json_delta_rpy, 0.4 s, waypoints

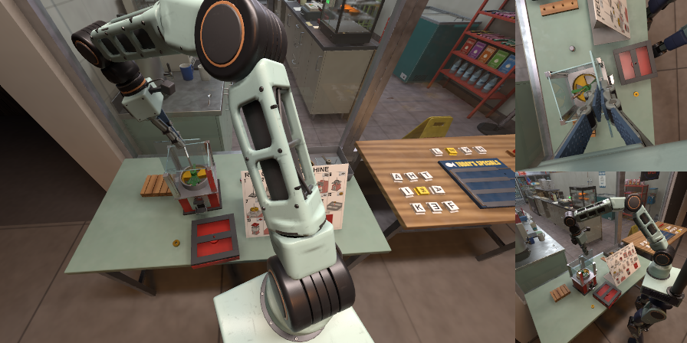R 525 143 421, -6 -26 -96, -98 20 0, 2. Base. Camera -8 104 823, 60 -26 -75, -40 -92 0

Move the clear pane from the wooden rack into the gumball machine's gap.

{"arm": {"position": {"x": -0.7, "y": -4.0, "z": -6.9}, "rotation": {"roll": 0.1, "pitch": -0.1, "yaw": 0.0}, "grip": 0.00}, "base": {"forward": 0.1, "left": -0.2, "turn_left": 0.0}}
